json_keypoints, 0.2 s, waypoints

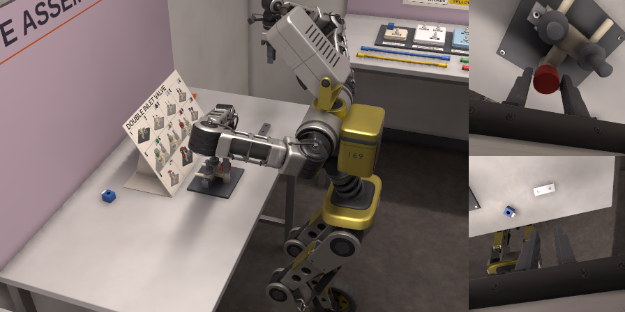R 321 -299 322, 0 0 -100, 1 -100 0, 22. L 367 65 76, 0 0 -100, 38 -92 0, 41. Base. Camera -211 1453 1190, 30 -76 -58, -94 -35 -2
{"right": {"points": [320.6, -298.6, 441.7, 320.4, -277.9, 321.7, 320.8, -319.6, 321.7]}, "left": {"points": [366.7, 64.9, 195.8, 378.7, 36.8, 75.7, 355.2, 93.6, 75.8]}, "base": [0.0, 0.0, 0.000]}

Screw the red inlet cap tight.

{"right": {"points": [320.6, -299.0, 441.4, 320.4, -277.7, 321.5, 320.8, -319.5, 321.3]}, "left": {"points": [366.9, 64.9, 195.8, 390.6, 45.6, 75.7, 343.2, 84.8, 75.8]}, "base": [0.0, 0.0, -0.001]}
